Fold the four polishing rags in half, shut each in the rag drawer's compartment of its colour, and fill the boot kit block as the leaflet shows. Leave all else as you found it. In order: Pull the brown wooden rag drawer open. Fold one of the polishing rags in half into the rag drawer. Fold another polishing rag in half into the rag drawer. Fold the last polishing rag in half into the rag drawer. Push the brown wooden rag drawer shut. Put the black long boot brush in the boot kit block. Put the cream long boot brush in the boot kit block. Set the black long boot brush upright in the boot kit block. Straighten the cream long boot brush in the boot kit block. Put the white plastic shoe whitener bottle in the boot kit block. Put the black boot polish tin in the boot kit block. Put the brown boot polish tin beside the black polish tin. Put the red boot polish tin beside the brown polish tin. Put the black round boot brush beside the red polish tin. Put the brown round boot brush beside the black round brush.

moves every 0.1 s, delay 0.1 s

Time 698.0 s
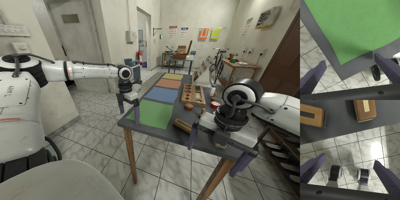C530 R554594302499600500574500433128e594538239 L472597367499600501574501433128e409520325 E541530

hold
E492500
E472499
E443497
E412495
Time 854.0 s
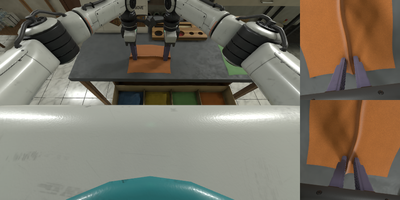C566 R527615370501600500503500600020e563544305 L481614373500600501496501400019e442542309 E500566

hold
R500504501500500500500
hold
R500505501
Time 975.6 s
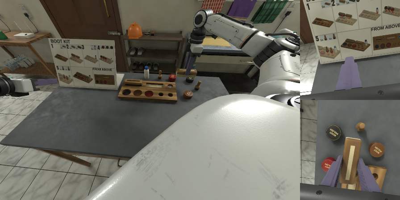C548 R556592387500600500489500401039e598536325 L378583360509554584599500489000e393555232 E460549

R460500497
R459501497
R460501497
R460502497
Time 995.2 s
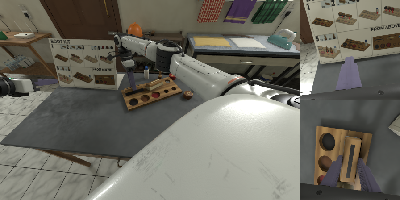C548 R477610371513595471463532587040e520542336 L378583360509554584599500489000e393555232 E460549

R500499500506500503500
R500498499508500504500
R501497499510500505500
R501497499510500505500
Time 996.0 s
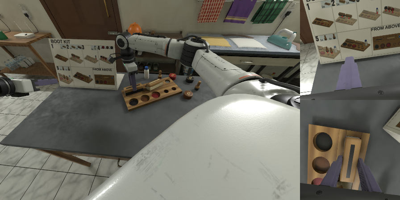C548 R477608371502600498461503592040e545541342 L378583360509554584599500489000e393555232 E460549

R500499499501500501500
hold
hold
R500500500
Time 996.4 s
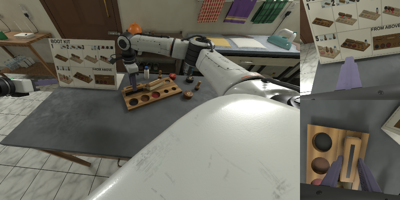C548 R477608371500600500461500592040e546541342 L378583360509554584599500489000e393555232 E460549

R500501500
R501502500
hold
R500502501
R500504501
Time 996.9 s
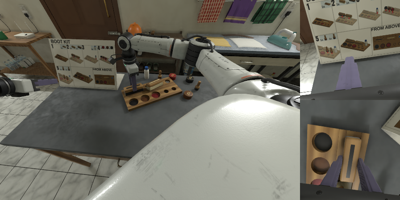C548 R477608371500600500461500592040e546541342 L378583360509554584599500489000e393555232 E460549

R500506501
R500500500
R500500501
hold
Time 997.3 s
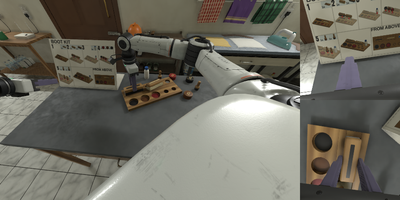C548 R477608371500600500461500592039e546541342 L378583360509554584599500489000e393555232 E460549

hold
hold
hold
R500500500501500500500
R500500500502500501500
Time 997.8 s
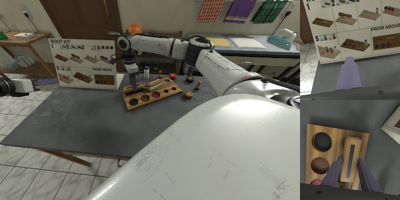C548 R477608371501600500461500592039e546541342 L378583360509554584599500489000e393555232 E460549

R500499500504500502500
R500499500504500502500
R501500500503500502500
R501502500
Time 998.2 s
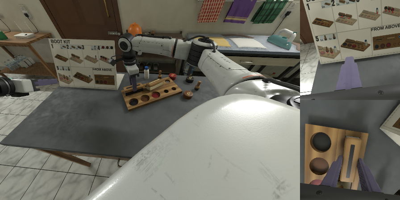C548 R477608371498600506461494592039e549541342 L378583360509554584599500489000e393555232 E460549

R500503500
R499503500
R500503500501500500500
R500504500
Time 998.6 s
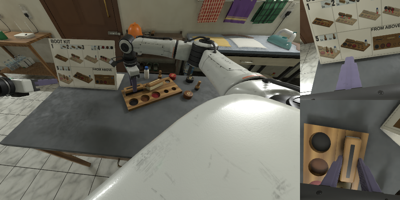C548 R477610371497600507461493592039e550542342 L378583360509554584599500489000e393555232 E460549

R500504500
R500504500
R500504500
R500504501
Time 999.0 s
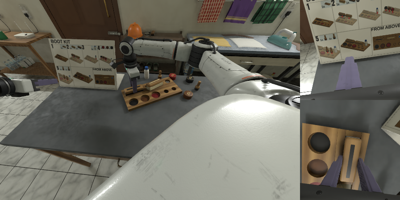C548 R477611371498600507461493592039e550543342 L378583360509554584599500489000e393555232 E460549

R500505501
R500500500500500500500
hold
hold
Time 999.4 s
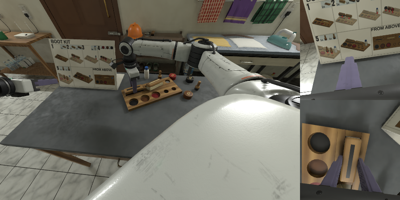C548 R477611371498600507461493592039e549543342 L378583360509554584599500489000e393555232 E460549

hold
hold
hold
R500500501500500500515
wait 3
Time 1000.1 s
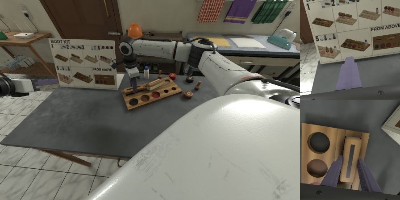C548 R477611371498600507461493592047e549543342 L378583360509554584599500489000e393555232 E460549

hold
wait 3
R500497500
R501493500
R502487500
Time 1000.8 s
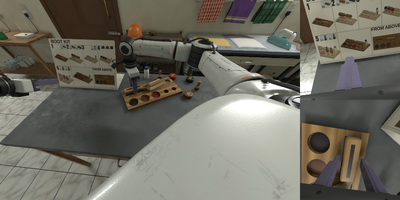C548 R477610371498600507461493592054e550542342 L378583360509554584599500489000e393555232 E460549

R503483501499499500500
R507481503497498500500
R512482505495497499500
R518485509492495498500
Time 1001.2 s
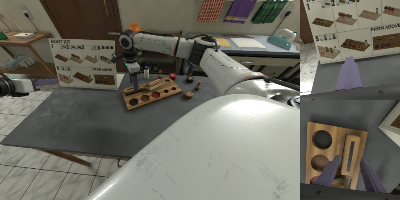C548 R480603372498600504459496591054e551539342 L378583360509554584599500489000e393555232 E460549

R523488511490493498500
R527491512490493498500
R528493513490493498500
R528496514489493498500
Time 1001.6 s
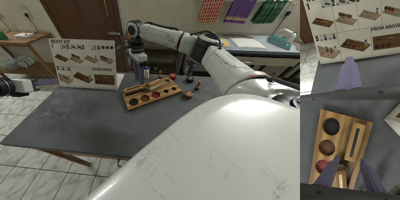C548 R490598377501599489450510586054e552538342 L378583360509554584599500489000e393555232 E460549

R528499514489492498504
R527503513490492498500
R526507514491493497500
R522509512492494498500
